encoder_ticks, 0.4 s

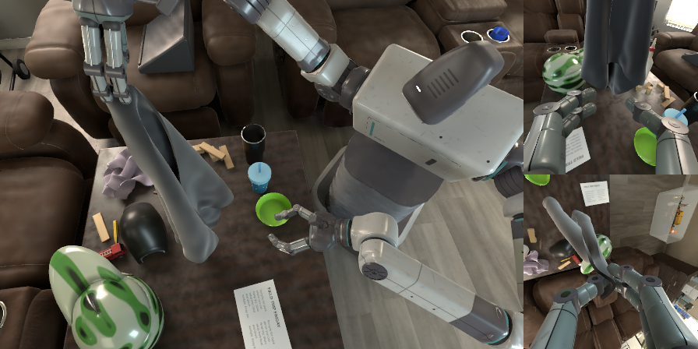R joints 0 140 74 62 119 -102 -18, 702 -370 768, 46 17 -87, 60 66 45, 0, tips 0 -7 146, 12 3 147, -12 5 147. L joints 107 33 -76 115 -118 38 -66, 598 -146 358, 39 -82 -42, -90 -43 0, 40, tips 0 29 146, 12 -28 147, -12 -28 147. Torso joints 21. Camera 810 -32 1060, -38 -30 -87, -62 79 0
2047,3642,2886,2759,3398,884,1840,0,0,-7,146,12,3,147,-12,5,147,3269,2425,1182,3352,700,2483,1301,40,0,29,146,12,-28,147,-12,-28,147,21

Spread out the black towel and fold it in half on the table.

2047,3643,2887,2758,3399,883,1838,0,0,24,124,12,-22,132,-12,-21,132,3268,2425,1182,3352,700,2483,1301,40,0,29,146,12,-28,147,-12,-28,147,21
